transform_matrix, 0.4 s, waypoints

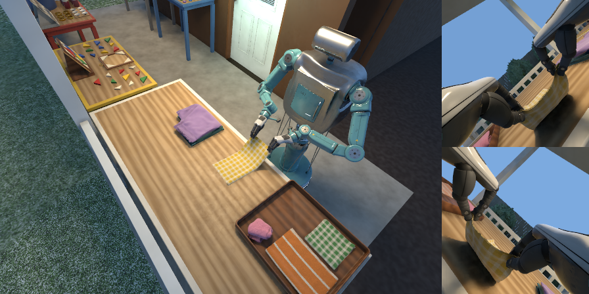R 495 -61 917, 57 15 -81, 78 22 59, 0, tips 14 38 125, 19 51 126, 4 48 126. L 492 73 920, 56 -16 -82, -79 22 -58, 0, tips 15 -36 125, 20 -48 125, 4 -46 125. Base. Camera 1270 560 1970, -41 -49 -77, -80 60 4
right matrix: -0.265 0.780 0.566 0.495 0.964 0.217 0.153 -0.061 -0.003 0.587 -0.810 0.917; gripper: 0.000; thumb: 0.014 0.038 0.125; index: 0.019 0.051 0.126; middle: 0.004 0.048 0.126
left matrix: -0.269 -0.785 0.558 0.492 -0.963 0.219 -0.156 0.073 0.000 -0.579 -0.815 0.920; gripper: 0.000; thumb: 0.015 -0.036 0.125; index: 0.020 -0.048 0.125; middle: 0.004 -0.046 0.125
base: 0.000 0.000 0.000

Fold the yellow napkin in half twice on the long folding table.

right matrix: -0.264 0.818 0.511 0.510 0.964 0.227 0.135 -0.060 -0.005 0.529 -0.849 0.949; thumb: 0.017 0.057 0.118; index: 0.019 0.037 0.120; middle: 0.005 0.041 0.122
left matrix: -0.269 -0.818 0.509 0.509 -0.963 0.228 -0.143 0.072 0.001 -0.528 -0.849 0.952; thumb: 0.016 -0.054 0.119; index: 0.020 -0.037 0.120; middle: 0.004 -0.041 0.122
